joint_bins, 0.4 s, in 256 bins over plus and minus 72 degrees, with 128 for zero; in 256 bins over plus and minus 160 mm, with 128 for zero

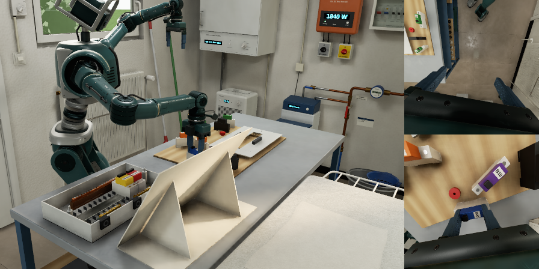R joints 64 62 -68 97 -102 90 -5, 461 -349 64, -1 0 -100, 62 -79 0, 44. L joints 139 52 -114 82 -63 109 -117, 447 343 392, 0 0 -100, -57 82 0, 110. Torso joints 426. Base. Camera 249 -1694 624, 16 93 -34, 99 -16 4

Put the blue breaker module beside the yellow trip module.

135 129 132 130 132 137 129 73 128 128 128 128 128 128 128 255 128 128 128 128
